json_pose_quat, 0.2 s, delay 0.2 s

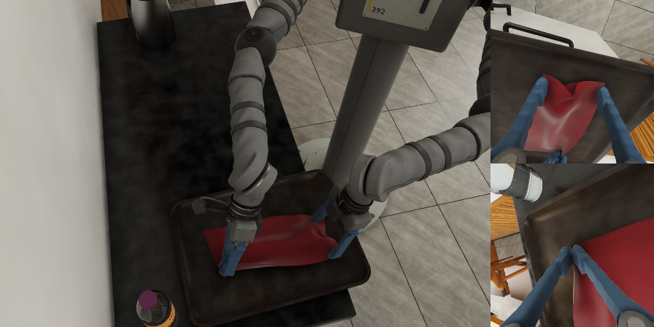R 844 -205 930, 51 -5 -86, -77 -47 -44, 2. L 686 -11 926, 13 -16 -98, 78 62 0, 82. Camera 1115 -63 1865, -50 -18 -85, -34 94 0
{"right": {"position": [0.844, -0.205, 0.930], "rotation": [0.117, -0.821, 0.504, -0.241], "gripper": 0.002}, "left": {"position": [0.686, -0.011, 0.926], "rotation": [0.093, 0.433, 0.895, -0.044], "gripper": 0.082}}

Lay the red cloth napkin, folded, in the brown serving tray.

{"right": {"position": [0.844, -0.205, 0.929], "gripper": 0.000}, "left": {"position": [0.695, -0.003, 0.920], "rotation": [0.092, 0.433, 0.896, -0.045], "gripper": 0.062}}
